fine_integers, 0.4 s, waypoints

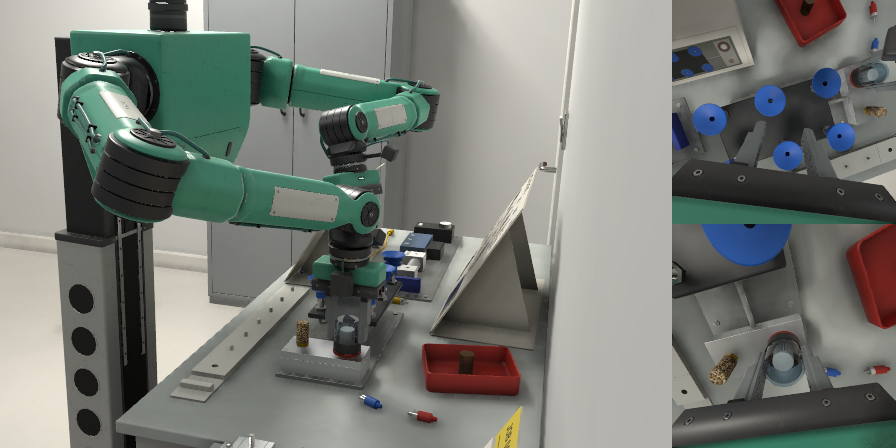R 521 -197 80, 0 1 -100, 100 3 0, 42. L 464 6 185, 26 -15 -95, -36 -93 5, 44. Base. Camera 936 -1284 575, -36 90 -26, 92 38 3
52097,-19661,7998,-21798,-22566,-80,4201,46429,562,18471,29588,-5371,4418,4440,0,0,0

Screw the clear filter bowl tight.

52231,-19513,8055,-29261,-11300,179,3242,46433,647,18458,29585,-5364,4445,4440,5,-37,1
